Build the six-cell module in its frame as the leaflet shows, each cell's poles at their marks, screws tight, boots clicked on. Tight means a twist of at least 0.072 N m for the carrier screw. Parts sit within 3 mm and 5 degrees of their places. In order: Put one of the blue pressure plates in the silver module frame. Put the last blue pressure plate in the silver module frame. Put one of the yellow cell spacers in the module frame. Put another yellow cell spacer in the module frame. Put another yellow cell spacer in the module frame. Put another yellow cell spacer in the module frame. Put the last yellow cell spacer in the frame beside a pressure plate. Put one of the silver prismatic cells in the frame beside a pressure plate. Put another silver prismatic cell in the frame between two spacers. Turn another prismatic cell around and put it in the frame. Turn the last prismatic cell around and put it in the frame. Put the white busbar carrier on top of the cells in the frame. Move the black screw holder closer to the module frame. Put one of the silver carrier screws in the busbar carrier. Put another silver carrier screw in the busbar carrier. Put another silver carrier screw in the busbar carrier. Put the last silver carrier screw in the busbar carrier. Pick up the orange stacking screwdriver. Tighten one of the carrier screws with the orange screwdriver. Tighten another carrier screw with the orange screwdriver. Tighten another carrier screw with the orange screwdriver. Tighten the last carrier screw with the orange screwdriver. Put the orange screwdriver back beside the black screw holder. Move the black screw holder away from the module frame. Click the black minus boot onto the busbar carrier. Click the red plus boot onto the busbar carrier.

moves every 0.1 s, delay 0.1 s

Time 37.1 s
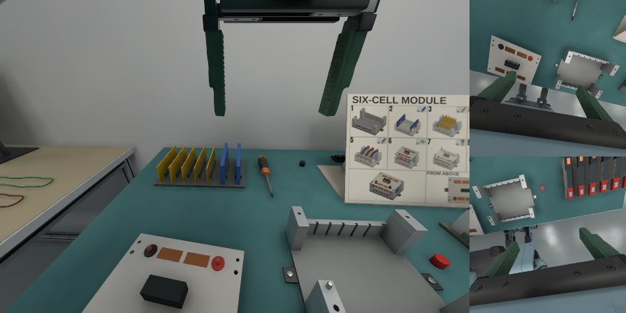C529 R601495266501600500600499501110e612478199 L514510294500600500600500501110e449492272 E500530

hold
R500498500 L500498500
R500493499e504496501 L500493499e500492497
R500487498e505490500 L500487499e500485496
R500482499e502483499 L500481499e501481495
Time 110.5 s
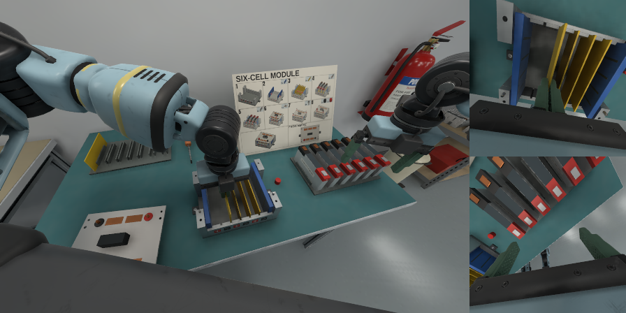C547 R591581317500600500596500474110e634536254 L496597304500600500597500526002e422519306 E509548

hold
hold
L500503500
L500507500
L500512500
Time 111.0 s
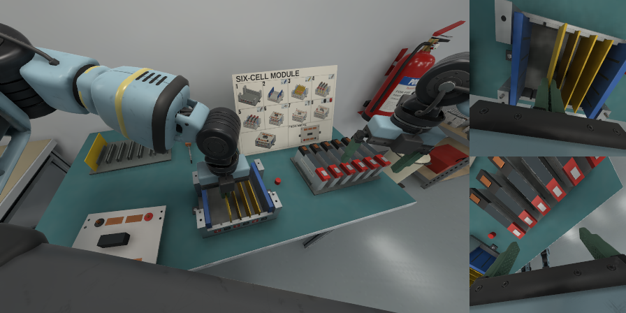C547 R591581317500600500596500474110e634536254 L497598304500600500597500526002e423520307 E509548

L500516500500499500500
L500515500
L499511500500500500513
hold
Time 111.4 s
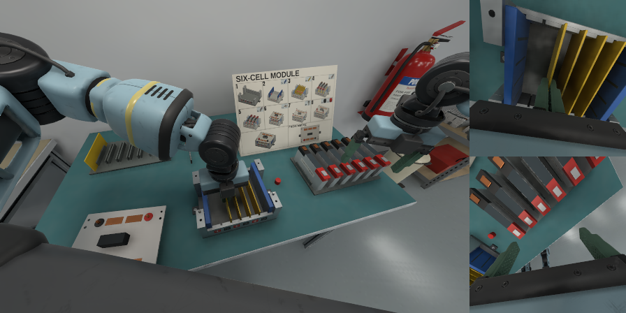C547 R591581317500600500596500474110e634536254 L497604304500600500596500526002e423523308 E509548

hold
hold
hold
L501494500
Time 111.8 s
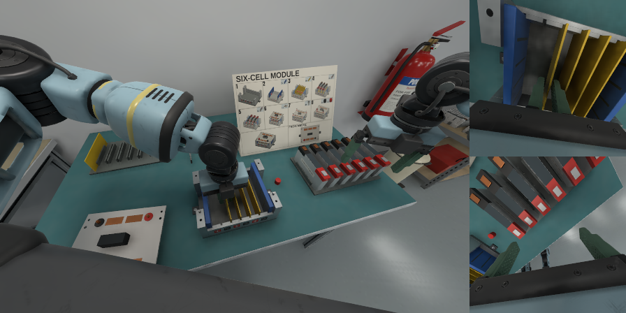C547 R591581317500600500596500474110e634536254 L496605304500600500597500526015e423524308 E509548

L500485500
L499474501
L496466501e493482493
L488470505e484482491
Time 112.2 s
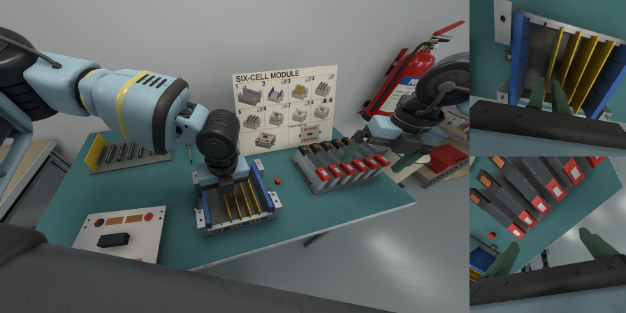C547 R591581317500600500596500474110e634536254 L496597304500600500597500526015e422521307 E509548

L477480509
L462490515
L451497519
L445500521
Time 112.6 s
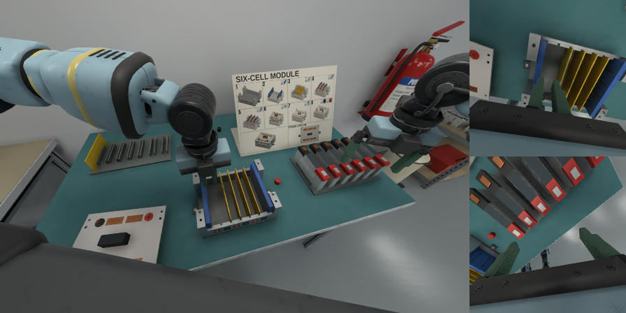C547 R591582317500600500596500474110e634536254 L483589309500600500597500526015e411517302 E509548

L443500522500500500521e452507475
L442500523
L442500523
L442501523
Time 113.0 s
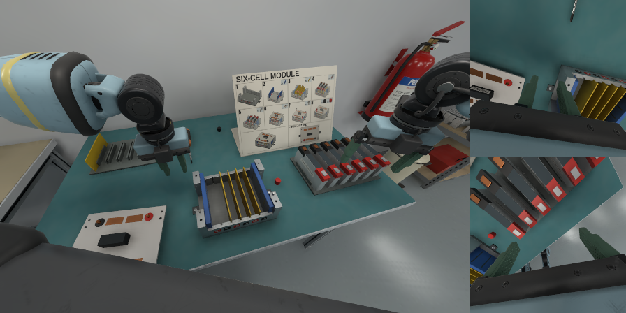C547 R591581317500600500596500474110e634536254 L455589321501600500597499526036e385523288 E509548

R500500500 L442501523e471510474
L442500523
L442500523
L442501523
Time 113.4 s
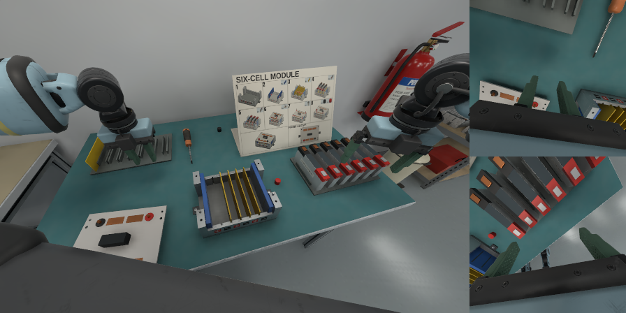C547 R591582317500600500596500474110e634536254 L432589329501600500597499526036e375527280 E509548

L442500523
L443500523e491505487
L441500524e495502493
L442499523e498502498
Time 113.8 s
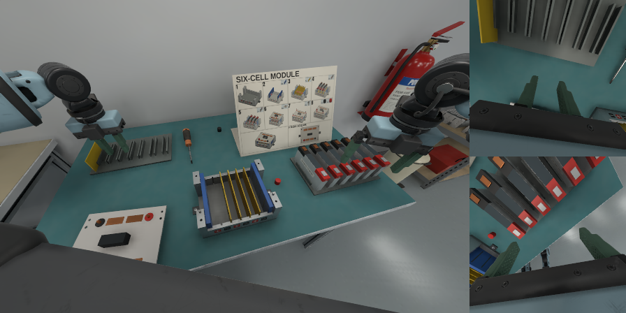C547 R591582317500600500596500474110e634536254 L403589341501600500596499526036e368531271 E509548

L443500523e501500502
L444500523
L449499522501500502500
L460501517
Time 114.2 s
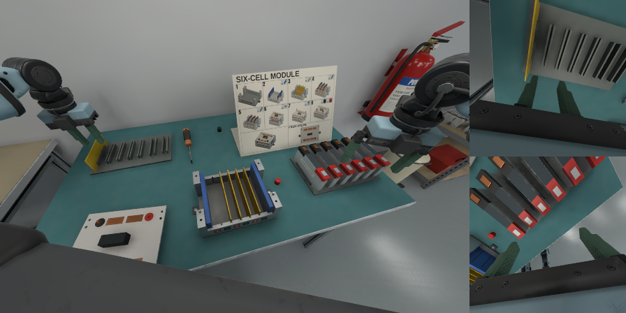C547 R591581317500600500596500474110e634536254 L378589350501600500596500526036e370532273 E509548

L472504512
L484508507
L494510504
L499507502
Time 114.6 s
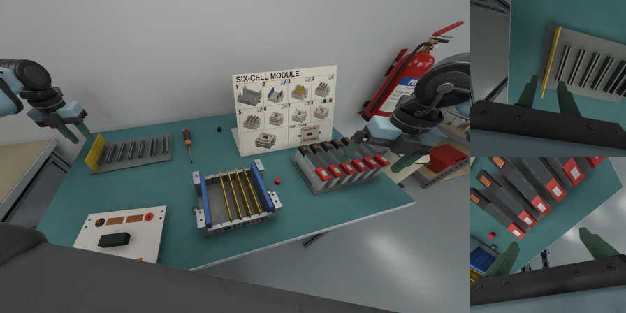C547 R591582317500600500596500474110e634536254 L370592353500600500597500526036e371533276 E509548

hold
hold
L500507500
L500514500
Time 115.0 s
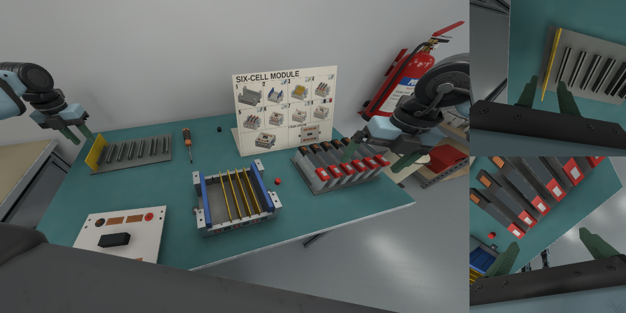C547 R591582317500600500596500474110e634536254 L370593353500600500597500526036e371534276 E509548

L500521500
L500524500
L500521500
L500516500500500500464e502501504
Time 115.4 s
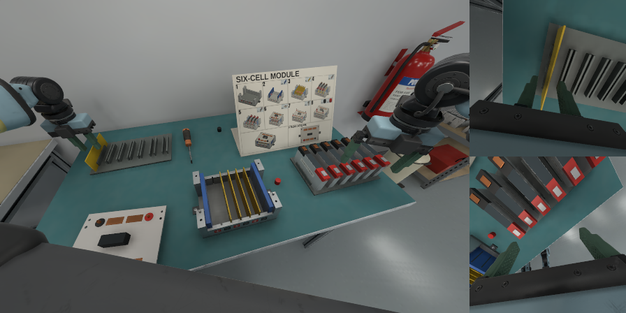C547 R591582317500600500596500474110e634536254 L370603353500600500596500526036e371536277 E509548

L500509500e502498503
Le500500500
hold
hold
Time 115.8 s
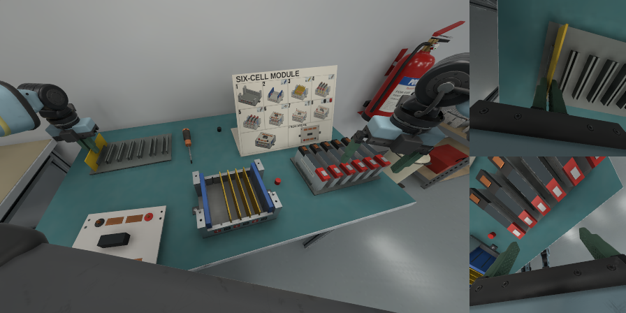C547 R591581317500600500596500474110e634536254 L370605353500600500596500526003e372536277 E509548

hold
L500499500
L500495500
L500491500
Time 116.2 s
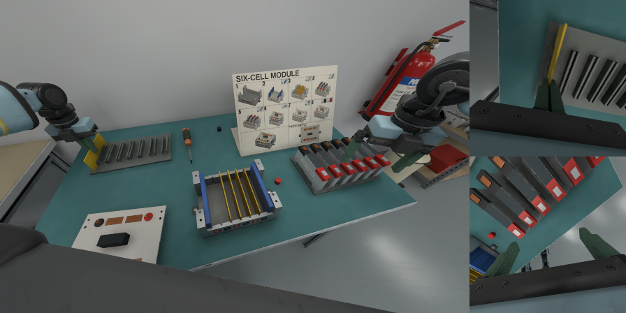C547 R591581317500600500596500474110e634536254 L370605353500600500596500526002e372536277 E509548

L500487500
L500484500
L501478500
L501473500
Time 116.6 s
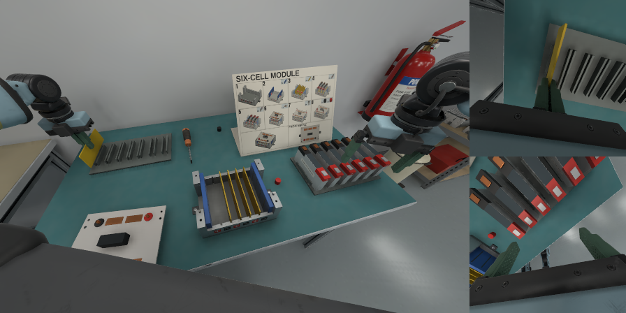C547 R591581317500600500596500474110e634536254 L370598353499600500596500526002e371535276 E509548

L501464500
L502459500
L510465496499500500500e501486497
L520476492
